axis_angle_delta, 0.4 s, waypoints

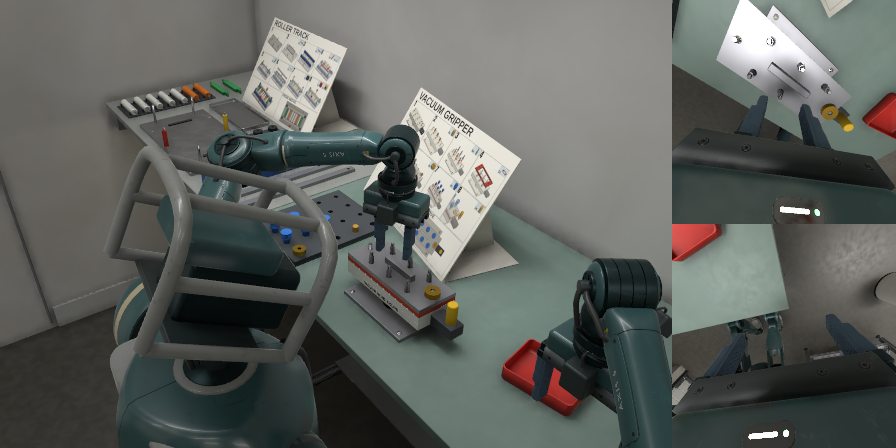R 375 -282 200, 0 0 -100, 0 -100 0, 110. L 469 190 150, 0 0 -100, 41 -91 0, 45. Base. Camera -160 -534 821, 48 69 -54, 82 -57 -1

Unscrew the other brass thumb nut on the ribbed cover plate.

right position: 0.0 0.0 0.0
left position: 1.7 -7.5 -0.6; rotation: 0.00 0.00 -1.00 39.9
base: 0.0 0.0 0.0
